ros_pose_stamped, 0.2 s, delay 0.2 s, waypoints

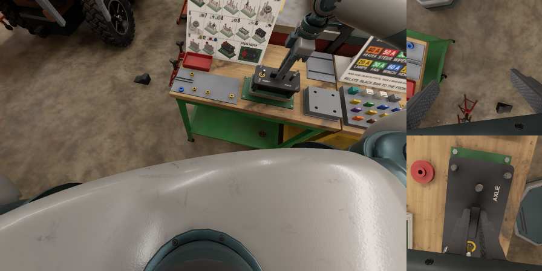R 493 -407 110, 0 0 -100, -91 41 0, 16. L 657 267 294, 0 0 -100, 0 100 0, 128. Head -10 69. Camera 110 -11 555, 35 -6 -93, -17 -98 0
right_pose: {position: {x: 0.4929, y: -0.4073, z: 0.1096}, orientation: {x: -0.544, y: 0.839, z: 0.000, w: 0.000}}
right_gripper: {position: 0.0158}
left_pose: {position: {x: 0.6568, y: 0.2671, z: 0.2942}, orientation: {x: 0.000, y: -1.000, z: -0.001, w: 0.001}}
left_gripper: {position: 0.1280}
head: {pan: -0.176, tilt: 1.201}

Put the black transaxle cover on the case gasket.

right_pose: {position: {x: 0.4930, y: -0.4069, z: 0.1089}, orientation: {x: -0.545, y: 0.839, z: 0.000, w: 0.000}}
right_gripper: {position: 0.0391}
left_pose: {position: {x: 0.6567, y: 0.2668, z: 0.2945}, orientation: {x: 0.000, y: -1.000, z: -0.001, w: 0.001}}
head: {pan: -0.186, tilt: 1.192}
